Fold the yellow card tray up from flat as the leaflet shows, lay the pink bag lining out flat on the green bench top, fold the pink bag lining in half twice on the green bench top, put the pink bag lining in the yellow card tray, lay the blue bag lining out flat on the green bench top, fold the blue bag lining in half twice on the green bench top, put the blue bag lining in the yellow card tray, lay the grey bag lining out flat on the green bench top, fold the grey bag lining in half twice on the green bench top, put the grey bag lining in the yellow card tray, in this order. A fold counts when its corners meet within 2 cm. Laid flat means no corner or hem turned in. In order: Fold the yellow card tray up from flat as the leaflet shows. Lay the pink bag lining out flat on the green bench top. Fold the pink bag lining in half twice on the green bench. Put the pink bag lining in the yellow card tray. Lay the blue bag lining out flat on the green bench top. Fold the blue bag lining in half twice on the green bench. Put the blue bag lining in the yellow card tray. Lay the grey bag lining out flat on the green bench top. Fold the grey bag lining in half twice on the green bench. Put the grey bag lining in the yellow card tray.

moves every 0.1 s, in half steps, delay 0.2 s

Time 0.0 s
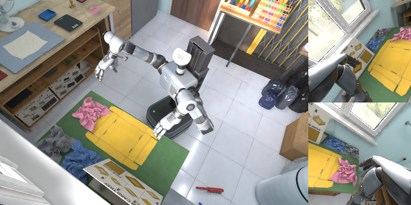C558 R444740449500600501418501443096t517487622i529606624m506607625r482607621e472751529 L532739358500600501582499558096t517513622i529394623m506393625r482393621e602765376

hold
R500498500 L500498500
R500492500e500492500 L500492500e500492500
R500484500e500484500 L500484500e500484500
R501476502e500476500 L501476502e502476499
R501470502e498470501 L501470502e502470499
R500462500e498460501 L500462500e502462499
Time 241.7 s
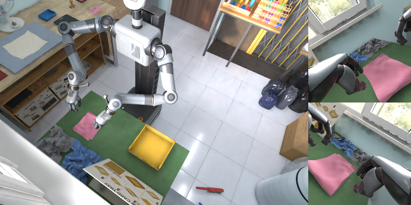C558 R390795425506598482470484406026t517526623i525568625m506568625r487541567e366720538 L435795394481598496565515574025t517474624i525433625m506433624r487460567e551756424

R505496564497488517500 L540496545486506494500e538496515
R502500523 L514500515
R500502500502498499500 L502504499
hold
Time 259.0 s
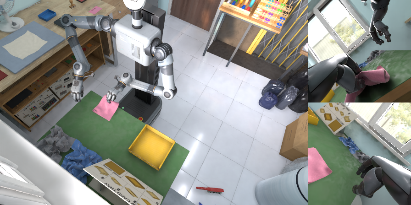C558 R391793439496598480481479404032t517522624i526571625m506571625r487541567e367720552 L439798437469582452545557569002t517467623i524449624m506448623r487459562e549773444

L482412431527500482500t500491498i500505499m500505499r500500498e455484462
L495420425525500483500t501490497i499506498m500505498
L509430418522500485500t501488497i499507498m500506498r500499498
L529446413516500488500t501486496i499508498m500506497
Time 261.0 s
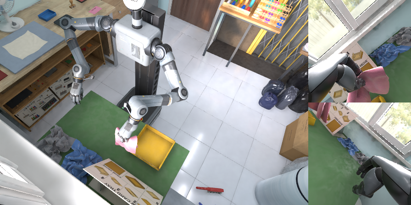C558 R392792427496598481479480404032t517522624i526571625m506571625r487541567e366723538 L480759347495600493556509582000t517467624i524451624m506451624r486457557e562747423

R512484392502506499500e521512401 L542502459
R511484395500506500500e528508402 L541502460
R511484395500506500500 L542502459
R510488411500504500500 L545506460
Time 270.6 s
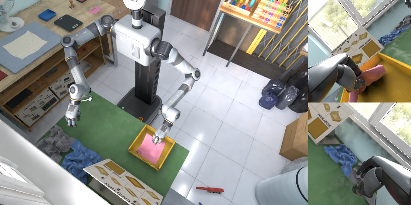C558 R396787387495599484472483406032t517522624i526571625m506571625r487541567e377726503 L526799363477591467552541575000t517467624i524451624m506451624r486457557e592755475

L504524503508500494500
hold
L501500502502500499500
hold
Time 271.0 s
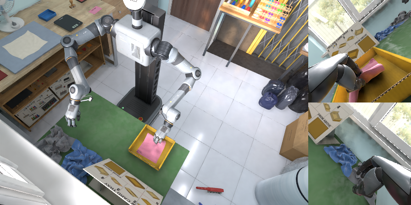C558 R396787386495599484472483406032t517522624i526571625m506571625r487541567e377726503 L527805365481594472554534577000t517467624i524451624m506451624r486457557e592755474

hold
hold
L500498500m500509495
L498494501t501485495i500504498m500502497r500501502
L498492501t500497499i501489502m500490500r500501505
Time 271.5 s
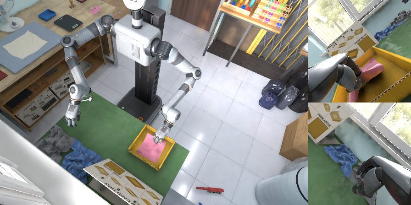C558 R396787387495599484472483406032t517522624i526571625m506571625r487541567e377726503 L527804365481594472553534577000t517467624i524451624m506451624r486457557e592755474

L500486500t500506500i502483501m500483500r500503507
L504454505504500498500t500509501i502482500m500482501r500502507
L502422508507500496500t500511501m500487500r500501505
L477416513506498495500t500505500i500495499m500495500r500500503
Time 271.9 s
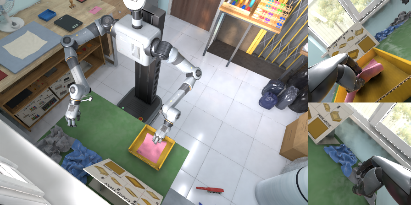C558 R396787386495599484472483405032t517522624i526571625m506571625r487541567e377726503 L528797366482595473554532578022t517472624i525434625m506434625r487460564e594752474

L447430515506494495500t500501500
L422454513506492495500m500501500r500500501
R498500501 L406472512507492496500
R498500501 L401480512505492497500
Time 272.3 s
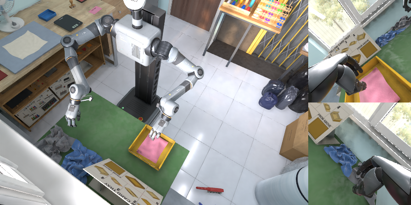C558 R397787387495599484472483406032t517522624i526571625m506571625r487541567e377726503 L518785368486596477552527581027t517475624i525432624m506431624r487460566e593752469

R500500500 L403482511505492497500
L404486504505494497500
L403490496505496497500
L403498483
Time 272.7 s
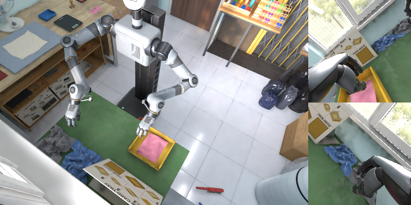C558 R396787387495599484472483406032t517522624i526571625m506571625r487541567e377726503 L494781370489598481547522585027t517475624i525432624m506432624r487460567e582760456

L405506473502502499500
L407512465502504499500
L412514461502504499500
L413516458502506499500
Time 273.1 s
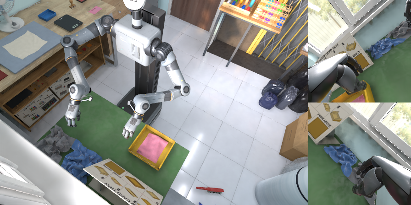C558 R396787387495599484472483406032t517522624i526571625m506571625r487541567e377726503 L476782365491598483548519585027t517475624i525432624m506432624r487460567e566764441

L410516457502506499500
L410516457503506501500
L416516461
L448510476
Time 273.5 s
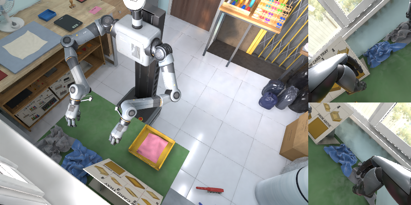C558 R396787387495599484472483406032t517522624i526571625m506571625r487541567e377726503 L457786357492599485552517584027t517475624i525432624m506432624r487460567e549764431

L482504491498502501500
hold
hold
hold
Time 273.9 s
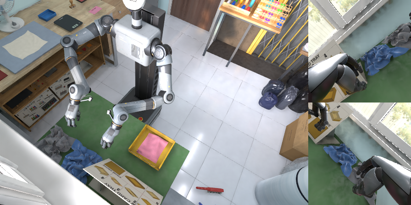C558 R396787387495599484472483406032t517522624i526571625m506571625r487541567e377726503 L450787353491599485553517583027t517475624i525432624m506432624r487460567e542763428

hold
L501500502
hold
hold
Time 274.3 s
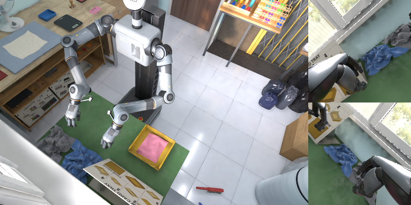C558 R396787387495599484472483406032t517522624i526571625m506571625r487541567e377726503 L450787353491598485553517583027t517475624i525432624m506432624r487460567e542763428

L502500499
hold
hold
Re502512504
Re506538508
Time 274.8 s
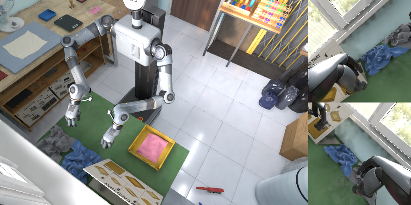C558 R396787387495599484472483406032t517522624i526571625m506571625r487541567e377726503 L451787353491598485553517583027t517475624i525432624m506432624r487460567e543763428

R502500499e514560511
Re520568513
Re526568512
Re531570509
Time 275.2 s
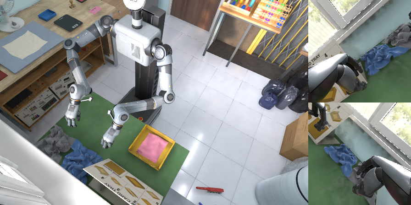C558 R397787386495599484472483406032t517522624i526571625m506571625r487541567e379737505 L451787353491598485553517583027t517475624i525432624m506432624r487460567e543763428

Re537568508
Re543566506
Re550562502
R501502502e545550500
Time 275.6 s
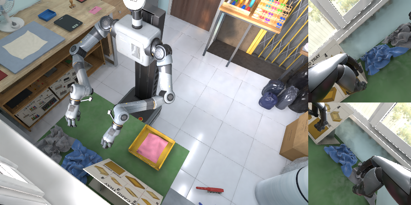C558 R396787386496599483472483406032t517522624i526571625m506571625r487541567e387751507 L451787353491598485553517583027t517475624i525432624m506432624r487460567e543763428

Re524526499
R500500500
hold
hold
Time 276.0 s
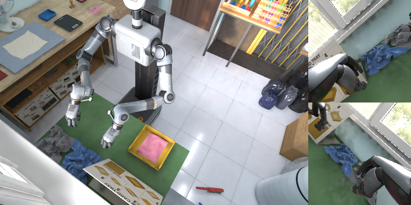C558 R396787387495599484472483406032t517522624i526571625m506571625r487541567e393758507 L451787353491598485553517583027t517475624i525432624m506432624r487460567e543763428

L498498501
B504500501
R498500501 B513500501
R497502499 L499502498 B519500500
B516500499
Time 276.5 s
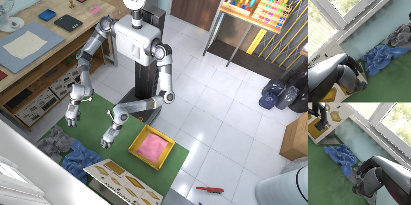C558 R396786385495598483472482406032t517522624i526571625m506571625r487541567e391757505 L450786352491598485553518583027t517475624i525432624m506432624r487460567e541763426

hold
hold
hold
hold
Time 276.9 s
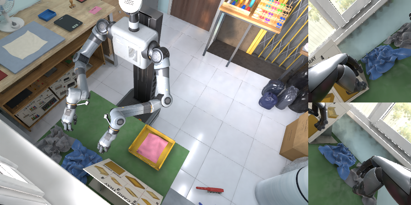C558 R392788381495599484472483406032t517522624i526571625m506571625r487541567e389757501 L447788348491599485553517583027t517475624i525432624m506432624r487460567e539763423

hold
hold
hold
hold
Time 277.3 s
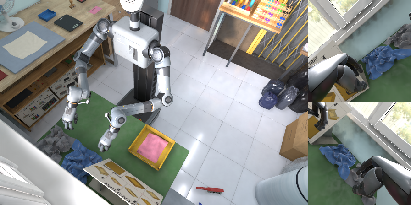C558 R393787381495599484472483406032t517522624i526571625m506571625r487541567e389757501 L447787348491598485553517583027t517475624i525432624m506432624r487460567e539763423

R507514477490504503500 L485514487487506500500t500502500i500498500m500498500
R510534448481508507500 L466534472476510501500
R515544435478510509500 L459544462471512501500m500498500
R516542432478510509500 L459542462470512501500t500501500
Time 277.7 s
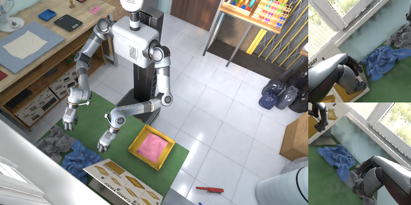C558 R394791374491597476469474409032t517522624i526571625m506571625r487541567e393759499 L443791344490596475557526578030t517476624i526430624m506430624r487460567e537764423

R516542437478510509500 L460542464470512501500
R513546440478508509500 L462548467472512502500
R507562450481506507500 L467562469479508502500
R500574462 L474574475487504502500
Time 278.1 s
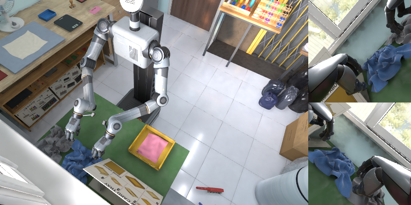C558 R396799362485592464465461415032t517523624i526571625m506571625r487541567e405761490 L435799337487590459562540567031t517477624i526430624m506430624r487460567e529766425

R498568481 L484568486494502501500
R502546499 L496548500
R517524530498500501500 L514522524
R529516559 L527510547
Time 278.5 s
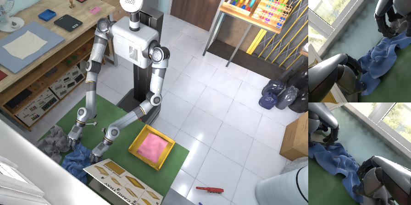C558 R397812357483590460465457417029t516525624i526571625m506571625r487541567e414759484 L432812333486588454563544564030t517476624i526430624m506430624r487460567e520769429

R521512579t500493501e463556589 L529508559501502502500t500504500e559524529
R504510587500500500500t500490501 L523506565504502503500
R486510594t499489501 L518506569506502504500t500507500
R471510596t499487502 L513506572507504505500t500507501
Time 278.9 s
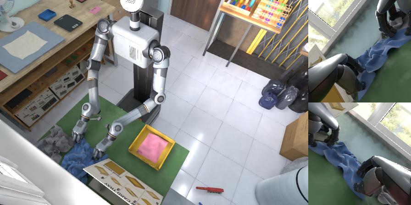C558 R401812371483590459465455418024t518530622i526571625m506571625r487541567e408769500 L437813345484587454563545563027t517473623i526430624m506430624r487460567e531773435

R465510597t498487502 L511506573507504505500t500507501
R465512597t498486502e462510596 L511508573508504507500t501507501
R465512597t497486502e466504594 L511508573508504507500t501508501
R469514597t497485501 L514508573507502505500t501508502
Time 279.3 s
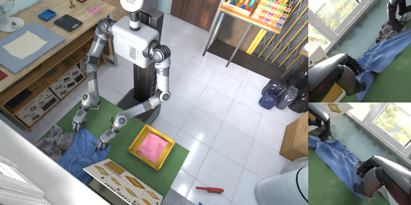C558 R395812391483589458465455418027t518527623i526571625m506571625r487541567e400774520 L439813360478589459563545564029t516475623i526430624m506430624r487460567e540777443

R481514598t497485501 L520510577508502503500
R496514602504500500500t497484501 L529510582508502503500t501509502
R513514600 L538510586505502502500e555502558
R528516598504500500500t497484502e507492592 L545512587505502502500t501511501
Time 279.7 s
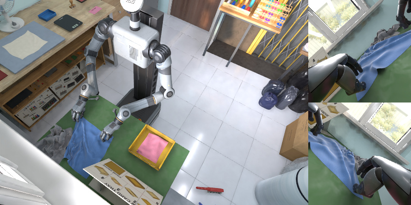C558 R391812411483589459465455418029t517526623i526571625m506571625r487541567e396774540 L443812376474589463562544565028t517474623i526430624m506430624r487460567e549779453

R536516596t497484502e513488587 L546512586507502501500
R537516595504500500500t498483502 L546512586t500512501
R537516595505500497500 L546512586506500499500
R537518595505500497500t499482501 L549512587t499513502
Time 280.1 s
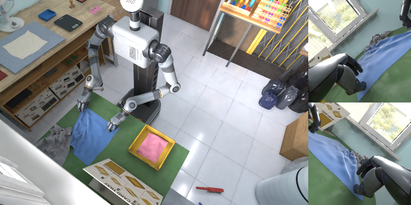C558 R398812431483590460465456417029t516526623i526571625m506571625r487541567e399771559 L453812395472590466562543565028t518474623i526430624m506430624r487460567e561778467

R537518595t499481501 L549512587504500500500
R536514592504500500500t498480501e528468580 L546510580504500500500t499514502e544470577
R523496560 L529494550t498515501e534476537
R506478526504500500500t497480501 L514476520504500498500e524484504
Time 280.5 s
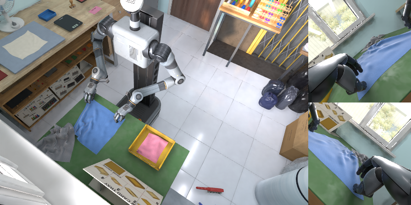C558 R406812450484591461464458417029t518525623i526571625m506571625r487541567e405766576 L462812412471591469562542566029t519475624i526430624m506430624r487460567e570773484

R491466518506502499500 L515462504505500496500t497508500e523484489
R485458529507504496500t500502500 L525456506506498495500t499494499e529478486
R484456541509504496500t501513500 L534456510506496495500t500490499e531474490
R485458538507504496500t502515499 L532458511506496495500
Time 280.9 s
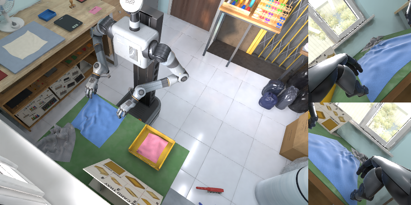C558 R405805456485592465462462416048t515507624i526571625m506571625r487541567e402760582 L467805415474592472562538568041t516487624i526430624m506430624r487460567e576769483

R489474523t501512499 L519476506505496496500
L505492502t500498500
R499500498503500501500
L500500500t500499500
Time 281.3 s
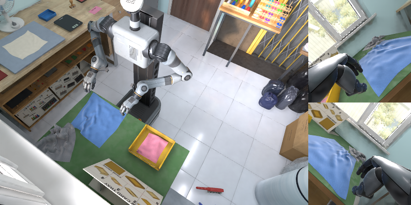C558 R403799462486594468460465415032t517522624i526571625m506571625r487541567e399753586 L471800417477594474561535571032t517478624i526430624m506430624r487460567e579766482

R502500499500500500500
R497500495 L498500496
R485500460 L482498477
R470502421498502501500 L467496456500502500500
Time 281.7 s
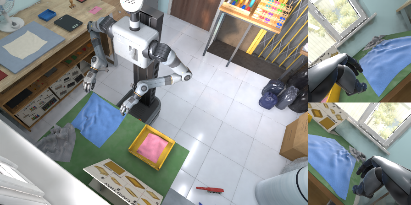C558 R403799462486594469460466415032t517523623i526571625m506571625r487541567e398754585 L471800417477594474561535571031t517478624i526430624m506430624r487460567e579766482

R463502400496502502500e471548409 L459496444
R464500399e472538407 L459496444
R465498401496502502500e477532407 L459494449500502500500
R466498403 L460494450
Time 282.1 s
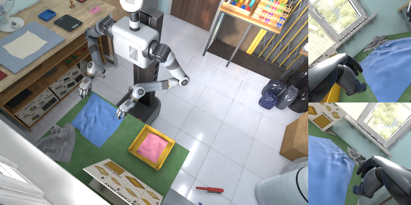C558 R396800443485593468460464416032t517523623i526571625m506571625r487541567e393763567 L463799406477594474562534571031t517477624i526430624m506430624r487460567e572771470

R464498404496502502500 L461494448
R465498401 L460494446
R465500401496502502500 L461494448500502500500
R464500399e493504408 L459494449
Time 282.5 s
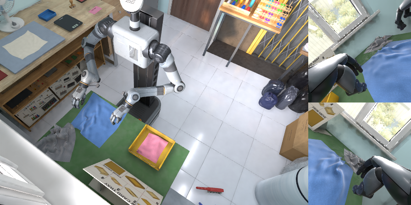C558 R389800421483593466459462417032t517523623i526571625m506571625r487541567e390768547 L455798395477594474563534570031t517477624i526430624m506430624r487460567e563775458

R463500402496502502500e494496410 L459494449
R464500404 L459494447
R465510406492502502500 L457496439498502501500e457492448
R468522411487500504500 L453500432e453490445
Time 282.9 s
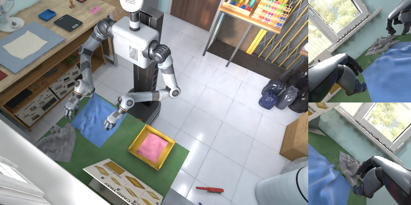C558 R381800400482592465459461418032t517523623i526571625m506571625r487541567e389768527 L446797384477594475563534569031t517477624i526430624m506430624r487460567e554775448

R471538427486500507500 L453502427499500503500
R477550444484502508500 L456504432497500504500
R488554470489500505500 L474502459
R496546491 L491500486
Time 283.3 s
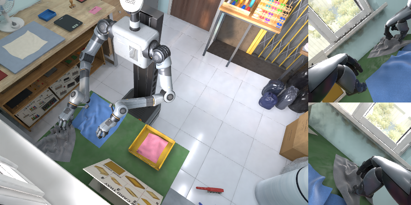C558 R375806383478588457460452422032t517523623i526571625m506571625r487541567e396769513 L436797369476593474564536569031t517477624i526430624m506430624r487460567e543773437

R491526486498500501500
R485512474
R479510461t500496501
R475510459
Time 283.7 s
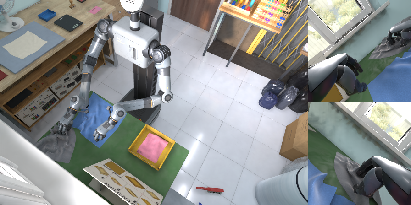C558 R374812379477586455461450423028t517526623i526571625m506571625r487541567e400769507 L435797368475593473563537568031t517477624i526430624m506430624r487460567e542773436

R476508460t500494501
R480502468
R489474492t500493501
R502448521504500498500t500494501e457498539
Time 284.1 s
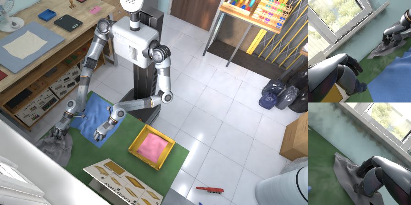C558 R370811370478587455461450423029t517525623i526571625m506571625r487541567e403765497 L435797367475593473563536568031t517477624i526430624m506430624r487460567e542773436

R516448555507498496500t500499500e442502568
R525464579511498495500t500502500
R528474589514498493500
R529476586514496493500
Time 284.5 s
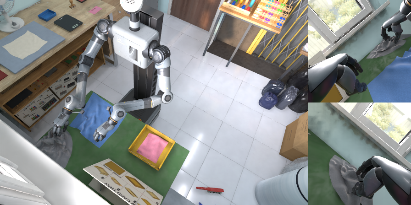C558 R372802380480589459460454420034t517521624i526571625m506571625r487541567e393765509 L434797367475593473564536568031t517477624i526430624m506430624r487460567e542773436

R528476584514496493500t500501500
R523478580514496493500e465486566
R515486553e475486541
R505496520
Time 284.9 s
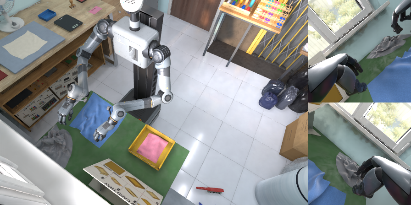C558 R378797398485593467460464416032t517522624i526571625m506571625r487541567e386764525 L435798367475593473564536568031t517477624i526430624m506430624r487460567e542773436

R501500502
hold
hold
hold
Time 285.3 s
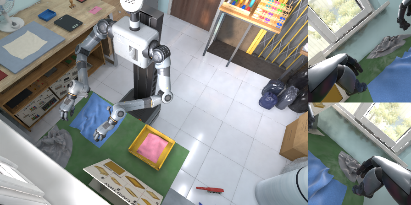C558 R378796400486594468461465415032t517522624i526571625m506571625r487541567e384764527 L435798367475593473564536568031t517477624i526430624m506430624r487460567e542773436

L499498503
L499498503
hold
hold
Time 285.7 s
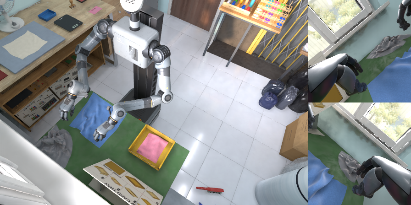C558 R378796401486594468461465415032t517522624i526571625m506571625r487541567e384764527 L434797367475593473563536568031t517477624i526430624m506430624r487460567e542773436

R501518475493498504500 L481516476495500504500
R502540450487496506500 L463534451491500509500
R502562450487496506500 L462554450493500508500
R500570464491496504500 L474566464494500505500
R504564485495498503500 L486558485
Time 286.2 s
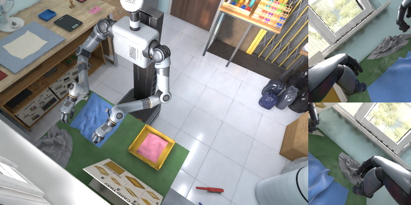C558 R379801394484592463463460416032t517523624i526571625m506571625r487541567e390767521 L429802361472591470562541567031t517477624i526430624m506430624r487460567e534774436

R497546499 L496544497
R473524513 L502524499
R446516526e479490521
R430512530t499495501e471486527
